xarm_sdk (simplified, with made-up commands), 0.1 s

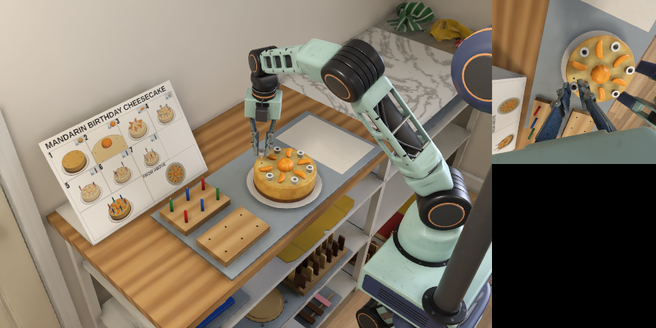R 539 1 136, 0 0 -100, -82 -57 0, 18. Base. Camera -165 855 1016, 51 -57 -65, -74 -67 1
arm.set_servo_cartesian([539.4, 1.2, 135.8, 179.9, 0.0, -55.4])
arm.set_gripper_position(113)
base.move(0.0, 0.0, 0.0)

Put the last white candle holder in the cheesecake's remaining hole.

arm.set_servo_cartesian([539.4, -0.2, 124.8, 180.0, -0.2, -55.4])
arm.set_gripper_position(54)
base.move(-0.2, 0.1, 0.0)
